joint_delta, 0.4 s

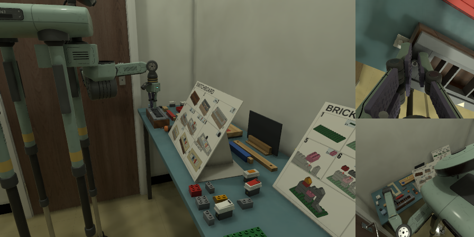R joints -106 92 83 117 85 96 142, 517 317 827, 0 0 -100, 45 -90 0, 8. Torso joints 601. Base. Camera 255 -994 1184, 29 90 -32, 95 -31 -1

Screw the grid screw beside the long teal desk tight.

R495508506499495490244515 B500500500
